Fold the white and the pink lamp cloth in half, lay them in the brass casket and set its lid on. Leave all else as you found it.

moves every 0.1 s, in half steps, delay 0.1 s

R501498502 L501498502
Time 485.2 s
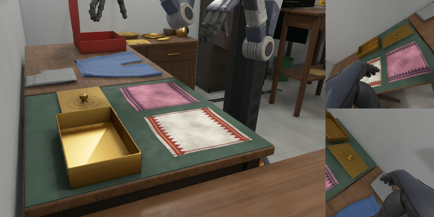C524 R454532525501600500425500434096t515488623i521606624m504606625r487607622l472604602e519535568 L541541488500600500575500566096t515512623i521394624m504394625r487393622l472396602e590557525

B501502499
B505508497
B510517494
L502502496 B514525492
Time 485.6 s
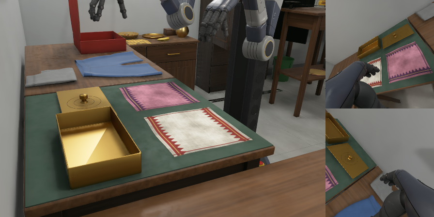C524 R454532524501600500424500435096t515488623i521606624m504606625r487607622l472604602e519535566 L541540486500600500576500565096t515512623i521394624m504394625r487393622l472396602e590557523

B519533489
B523539486
B526545484
B529550483
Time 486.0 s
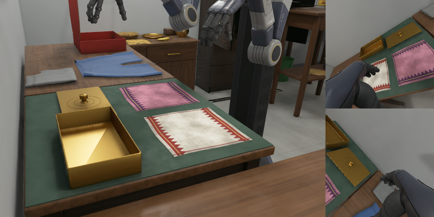C524 R454532511501600500422501437096t515488623i521606624m504606625r487607622l472604602e521535553 L540541470500600500578500562096t515512623i521394624m504394625r487393622l472396602e591557507

B532553482
B533556481
B534557480
B534558479
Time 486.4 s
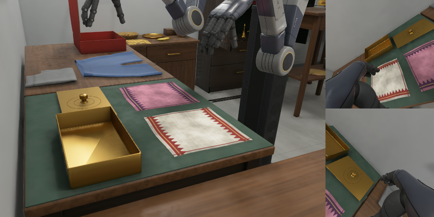C524 R454532491501600500419501442096t515488623i521606624m504606625r487607622l472604602e524535530 L538541445500600500582500558096t515512623i521394624m504394625r487393622l472396602e590557480

B533557480
B532555481
B530551482
B528547484
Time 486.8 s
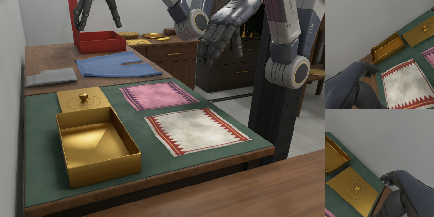C524 R454532472501600500416501446096t515488623i521606624m504606625r487607622l472604602e525535505 L534541422500600500585500553096t515512623i521394624m504394625r487393622l472396602e588557451

R500500506 B524541486
B520535488
B516528490
B512521492
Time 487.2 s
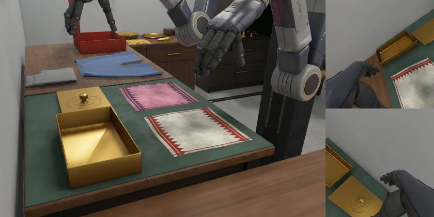C524 R452532456501600500413501451096t515488623i521606624m504606625r487607622l472604602e525535487 L530541402500600500587500549096t515512623i521394624m504394625r487393622l472396602e586557430

B507512495
B503504499
hold
hold
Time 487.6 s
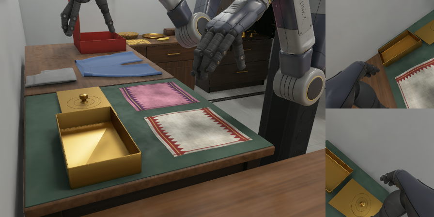C524 R451532452501600500412501452096t515488623i521606624m504606625r487607622l472604602e524535481 L529541397500600500588500548096t515512623i521394624m504394625r487393622l472396602e584557423

hold
hold
R522502495t500501500i500499500r500498500l500499501 L501508498502502501500t500499500r500502500l500501501
R543504492498502499500t500506502i500497501m500498500r500496500l500497501 L502516501t500493502i500503501m500502500r500505500l500503502
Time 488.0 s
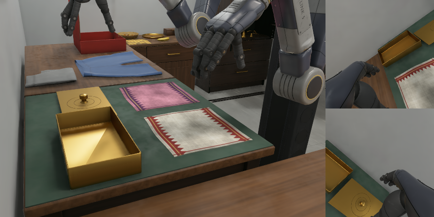C524 R452532452501600500412501452096t515488623i521606624m504606625r487607622l472604602e524535481 L529541398500600500588500548096t515512623i521394624m504394625r487393622l472396602e584557423

R556506489t500502501m500497500r500497500l500498501 L504520501503502503500t500498501m500503500r500503500l500502501
R558512486496502499500t500509502i500494501m500498500r500496500l500497502 L504522498503502503500t500490502i500503501m500502500r500504500l500503502
R561518483496504499500t500514503i500492502m500498501 L503526500504502501500t500480502i500508502m500505500r500503500
R564522483497504497500t500504500i500495500m500495500r500495500l500499500 L502528501504504501500t500497500i500505500m500505500r500505500l500504502
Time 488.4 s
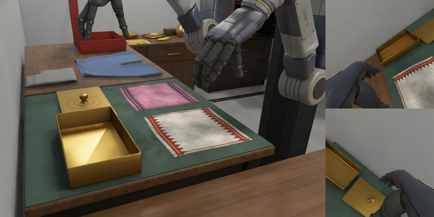C524 R464534449501600498412500453091t515495625i521599626m504604625r488601622l472601604e531540482 L529546397498600503589500546092t515504625i521398625m504396625r488399622l472400605e589559426

R569526483497502497500r500496500l500497501 L503530500503504503500t500504498m500505500r500505500
R574532481497502497500i500499499m500496500r500495500l500495502 L503530500505504504500t500504498i500504499m500508500r500505500
R569536483497504497500t500500499i500497500m500495500r500496500 L503534500505504504500t500500499m500505500r500505500l500504502
R563540485496504499500t500504500i500496500m500495500r500495500l500498501 L502538501505504504500t500494500i500508500m500508500r500509500l500507503
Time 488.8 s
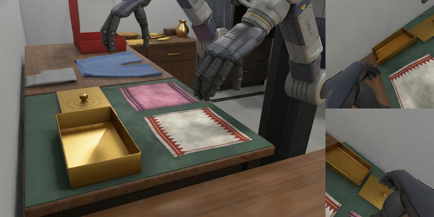C524 R479541445503600495411500455084t515497625i521595626m504598626r488596622l473593608e542547487 L529553397497600507590500543080t515500625i521406625m504405625r488405622l472404606e595560431

R560542485494502498500i500496500m500495500r500495500 L502538501506504502500t500496500i500505500m500505500r500505500l500504502
R560542485495502496500t500504500i500497500m500495500r500495500l500498501 L502538501506504502500t500492500i500507500m500508500r500508500l501507501
R556544489497504497500t500504500i500496500m500495500r500495500l500497501 L502538501503504503500t500490500m500505500r500505500
R552546491496504499500t500507500i500496500m500495500r500495500l500495501 L502538501503504503500t500491500i500505500m500505500r500505500l500503500
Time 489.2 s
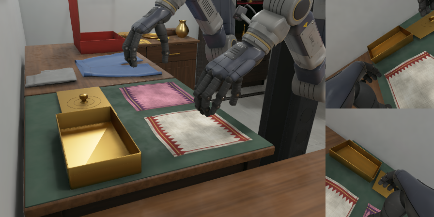C524 R491549441504600492410500457075t515501625i521591626m504592625r488590622l473591608e551553497 L529561397495599511591500541068t515495625i521412625m504412625r488412622l473411609e602561436

R548548496495504496500t500504500i500496500m500495500r500495500l500496500 L500536503503504503500t500497500i500505500m500505500r500505500l499499499
R544550498495504496500t500507500i500496500m500495500r500495500l500496500 L500536506t500497500i500505500m500505500l499497498
R540548499496502499500t500503500i500496500m500495500r500495500l500496500 L500536506502500501500t500496500i500502500m500501500l499500498
R536546501496502499500t500503500i500496500m500495500r500496500 L500534506t501487498i500506499m500503499
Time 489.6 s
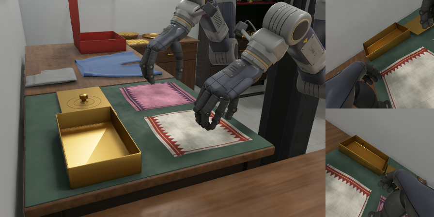C524 R503562439505599489408500460061t515509625i521585626m504585625r488583622l473584609e555558509 L529571398494599513592500539052t515487625i521420625m504419625r488420622l473418611e607561440

R531546500t500503500i500496500m500495500 L500528506t500498500i500502500m500501500l499500498
R528548498t500504500i500496500 L499526507t500504500i500499500m500501500l500500499
R524550499t500502500i500499500m500499500 L499526504i500498500
R520550501t500507499i500496499m500497499 L499524504i500499500
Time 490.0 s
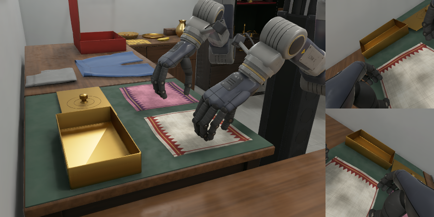C524 R509572439505599487408500461052t515513625i521580626m504580626r488580622l473582610e556560520 L529577399494599513592500539048t515484624i521421625m504420625r488420622l473418609e611560443

R514546502t500501500i500499500m500499500 L499520504
R512538502 L499516504
R507520504m500501500
R503504503
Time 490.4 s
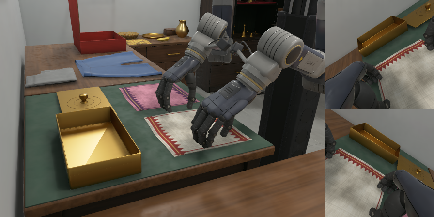C524 R512582439506599487408500461049t515515625i521579626m504579625r488580622l473582610e555561526 L529582399494599514592500539050t515486624i521421625m504420625r488420622l473419609e613560445

hold
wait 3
R500498503 L503498503
hold
hold
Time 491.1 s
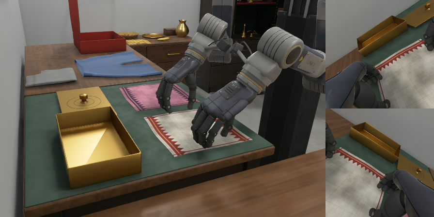C524 R512582439506599487408500461050t515514625i521579626m504579625r488580622l473582610e555561527 L529582399494599513592500539050t515486624i521421625m504420625r488420622l473419609e613560445

hold
R502502501 L500502503
R502508501 L500508503499500502500
R502514501499502502500 L500514503
R502516501497502503500 L500516503497500503500
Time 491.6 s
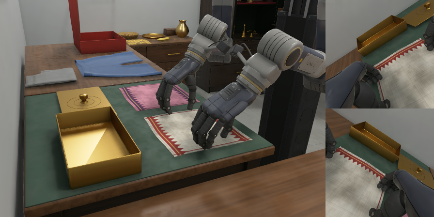C524 R512583439505599487408500461050t515514625i521579626m504579625r488580622l473582610e555561527 L529583400494599513592501539050t515486624i521421625m504420625r488420622l473419609e613560445

R502516501499500504500 L500514503
R502514501499500504500 L502514504499500504500
R503514503 L500514503
R502512501
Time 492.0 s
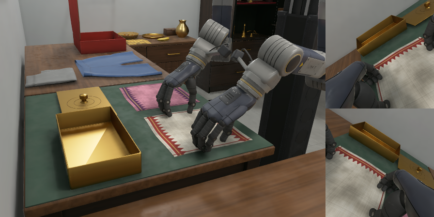C524 R512585439503599485408497462049t515515624i521579626m504579625r488580622l473582610e555561530 L529585400491599512592504539051t515486624i521421625m504420625r488420622l473419609e616559447

R500510500t500499500m500501501 L502510501
R499508502 L502508501
hold
R502506501 L502506501
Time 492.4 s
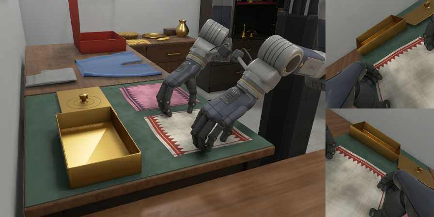C524 R512585439503599486408497462049t515514624i521579626m504578625r488580622l473582610e555561529 L529585400491599512592503539051t515486624i521421625m504420625r488420622l473419609e615559447

Lt500500501
L502504501t500500501
R500506503
Rm499502501
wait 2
L502506501500500500500
Rm500503501 L499506502501500498500
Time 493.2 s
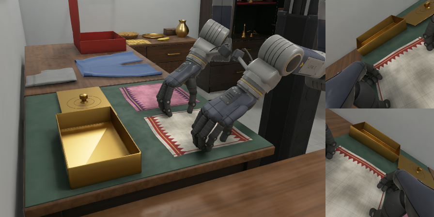C524 R512585439502599486408497462049t515515624i521579626m504579625r488580622l473582610e555561530 L529585400491599512592504539050t515485625i521421625m504420625r488420622l473419609e615559447

Rt500503500i500498500m500499500r500493500l500493500 L499506502501500496500t500497499i500502500r500506500l500505500
Rt501509499i500495499m500497499 Lt501489499i500505500m500502500
Rt501515498i500492499m500496499 Lt501482497i500509499m500504500
Rt501515498m500495499r500498500l500498500 Lt501482497i500509499m500506500r500503500l500503500
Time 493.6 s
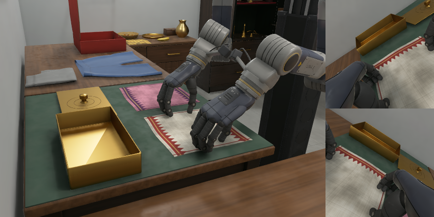C524 R512585439503599486408497462045t515517624i521575625m504578625r488574622l473576610e555561530 L528585400493599512592502539042t516479624i521424625m504421625r488425622l473423609e614560446

Rt500509499m500495500r500497500l500497500 Lt500491498m500506500r500504500l500504500
Rt500501500i500498500m500495500r500496500l500496500 L505506504t499514502i500494501m500501501r500497500l500497500
R503506503t499498501i500499500r500496500l500496500 Lr500495500
R502498501500500500500m500496500r500497500l500497500 L502498501500500500500
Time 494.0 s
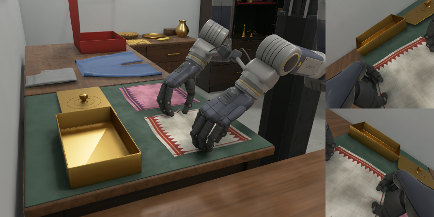C524 R512585439502599486408496462030t516528623i521571625m504576625r488571622l473573610e555561530 L528585400492599512592502539029t516470623i521429625m504423625r488427622l473425609e615560446

Rm500495500r500498500
R502500501i500499500r500498500l500498500
Rt500501500m500497500r500498500l500498500
Ri500498500
Ri500499500 Lm499501500
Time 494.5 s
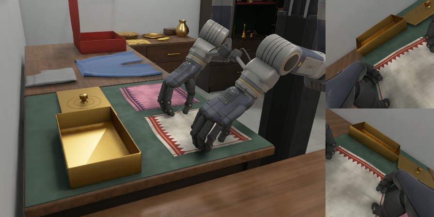C524 R512585439502599486408496462028t515527623i521569625m504571625r488566622l472568610e555561530 L528585399492599512592503539045t515483624i521424625m504423626r488423622l473421609e615560446

R502504501t500499500i500500501m500499500r500501500l500501500 L502504501
R502506501t500497501i500502501m500501501r500504500l500504500 L500506503
R502506501t500495501i500503501r500505500l500505500 L502506501t500499500m500501500
Rt500498501i500499500r500501500l500501500 Lt500496500i500504500m500504500r500504500l500503500
Rt500497501i500499500m500499501r499500500l500500499 L502508501t501489498i500506499m500503499r500507500l500506500
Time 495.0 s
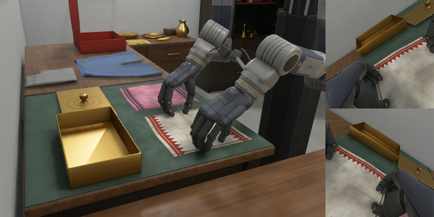C524 R512585439502599485408496462028t515527624i521570626m504570625r488570622l472572610e555561530 L528585400492599511592503538045t515484624i521424625m504423625r488423622l473421609e615560446

R503508500 Lt502479496i500510498m500506499
Rt500496501l500501500 L503506503t502473493i500512497m501508498r500504500l500504500
R502506501t500498500i500499499r500497500l500497500 Lt502476493i500512497m501510498r500503500l500504500
Rt500505499i500496499m500499500r501494500l500494500 Li500509498m500511498r500504500l500505500
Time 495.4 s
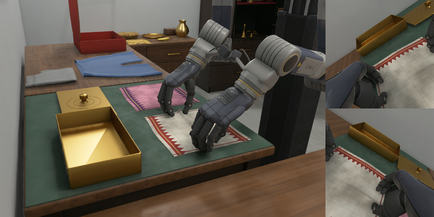C524 R512585439502599485408496462028t515526624i521569626m504569625r487569622l472571609e555561530 L527585399492599511592503539026t516469622i521432624m504425625r488429622l473427609e615560446

R502500501500500500500t501511498i500493499m500497500l500494500 L502500501500500500500t500496500i500505500r500505500l500505500
Rt501514497i500492499m500497499 Lt500499501i500504500m500506500r500507500l500506500
Rt501511497m500496499r500498500l500498500 Lt500497500i500505499m500505500r500508500l500505500
Rt500507498i500496499m500496499r500497500l500498500 Lt500495499i499506499m500504500r500507500l500505500
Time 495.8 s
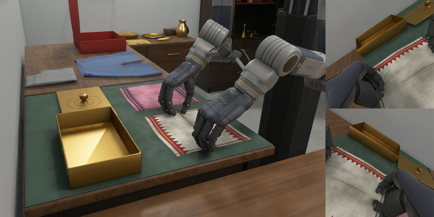C524 R512585439502599485408496462018t516533623i521564625m504568625r488564622l472566609e555561530 L527585400492599511592503538000t517453618i521442623m504436623r488433622l472433609e615560446

Ri500497499m500496499l500497500 Lt500494498i499506499m500504500r500506500l500504500
Rt500501501m500497500r500497500 Lt500495498r500505499l500503500
Ri500499500m500498500l500498500 Lt501496499i500506498m500503500r500505499l500503500
Rt500495502i500501501r500498500l500498500 L502500501t499517506i501494502m500495502r500499500l500499500
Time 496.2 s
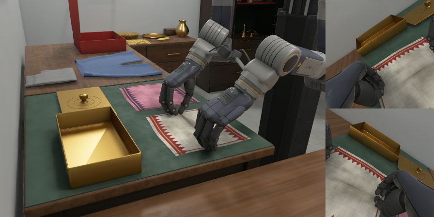C524 R512585439502599485408496462004t516542621i521558623m504563624r488561622l472563609e555561530 L528585400492599511592503538000t516452619i520443624m504442623r488440622l472439609e615560446

Rt499493502i500502502m500500501r500498500l500498500 Lt499523506i501488502m500488503r500490500l500488500
Rt499495501m500499500r500498500l500498500 Lm500486502r500488500
Lt500511501i500493500m500487502r500490500
Rt500499501m500499500r500499500l501499500 Lt500508500m500490501r500496500
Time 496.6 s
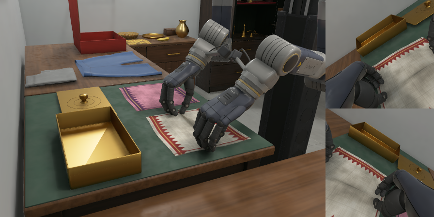C524 R512585439502599485408496462010t515536623i521560625m504563625r488558622l472560609e555561530 L528585400492599511592503539021t515470624i521433626m504435624r488433622l472431609e615560446

Rt500498501 Lt500507500
Lr500501500
Rr500499500l500499500 Lt499505501
Lm500497502
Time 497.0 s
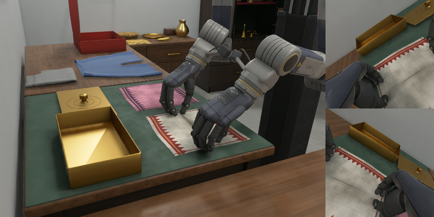C524 R512585439502599485408496462012t515534624i521560625m504563625r488557622l473559609e555561530 L528585400492599511592503539032t515476624i521431625m504428625r488430622l472428609e615560446

hold
R500494500t500498500i500501500r500501500l500501500 L502496501m499498502
R500488500i500502500r500504500l500504500 L503492500t499506500i500497500m499495501r500497500l500497500
R498488499502496501500t500489500i500511500m500508500r500512500l500509501 L502490501497504500500t500503500m499495501
R498492499503490503500t500495501i500506501m500504501r500507500l500507500 L500490506494510500500t501500500i500497500m500499499r500497500l500497500
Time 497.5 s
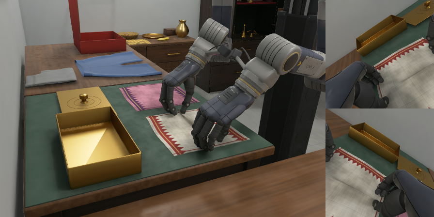C524 R512584439502599485408496462014t515533624i521561625m504562625r488558622l473560609e555561529 L528584400492599512592503539037t515480625i521430625m504426626r488429622l472427609e615560446

R497494497505486504500t500491500i500509500m500508500r500511500l501510500 L499492507494514500500t501507500i500490500m501494499r500490500l501491500
R495494496506484505500t500496500m500505500l500506500 L498494509493516499500t500501500i500497500m501500499r500497500l501497500
R494496495507482504500t500491500i500508500m500508500r500510500l500511500 L498494506493516499500t500508500i500492500m500493500r500492500l500492500
R494498495507484504500t500485500i500514500m500514500r500515500l500516500 L499496504493514499500t500511500i500489500m500489500r500489500l500488499
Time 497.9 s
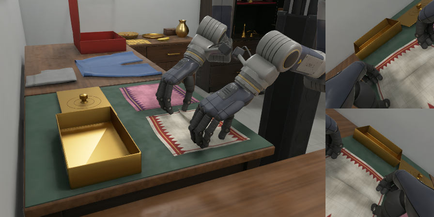C524 R511582438500599489412495453033t515523624i521571625m504571625r488571622l473571609e555561528 L528583401493599508596504529048t515485625i521422625m504421625r488422622l473420609e614560446

R497502497505490504500t500483500i500516500m500516500r500517500l500518499 L500500503494510500500i500489500r500489500l500489499
R502506501m500512500 L500506503
R503506503 L502506501500500500500
L502502501
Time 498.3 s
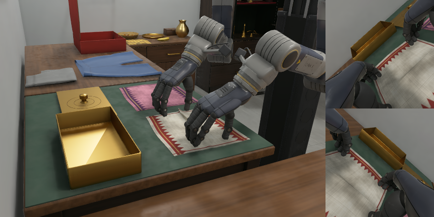C524 R510583437499600493416495446066t515506624i521588626m504588625r488589622l472591609e555561526 L527583401494600504597505522069t515495625i521411625m504411625r487411622l472408608e614560446

L502500501
hold
hold
R502504501 L500504503
R502510501 L500510503
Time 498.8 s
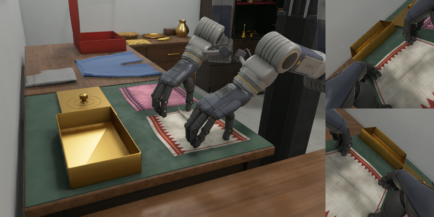C524 R510584437499600493416495446069t515505624i521589625m504589625r488590622l472592608e555561527 L527584401494600505597505522070t515496625i521411625m504411625r487411622l472408608e614560446

R502512501 L502512501
R500510500 L502510501
R502512501
R500510503
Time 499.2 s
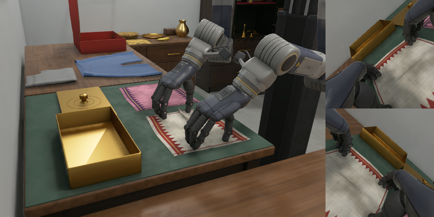C524 R510585437499600493416495446070t514504624i521589625m504589625r488590622l472592608e555561527 L527585401494600504597505522070t515496624i521411625m504411625r487411622l472408608e614560446

R500508503 L502508501
R500506503 L502506501
hold
Rt501500501
hold
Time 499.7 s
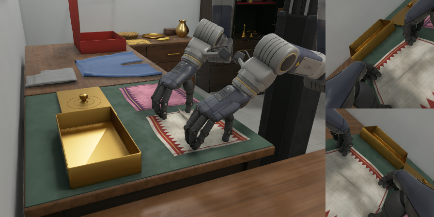C524 R510585437500600493416496446069t515504624i521589625m504589625r488590622l472592608e555561527 L527585401495600505597504522070t515496624i521411625m504411625r487411622l472408608e614560445

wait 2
R499506502 L498504499
R496504499 L494504498
R493504499 L490504497
R491504498t501501500 L488504495t500497500
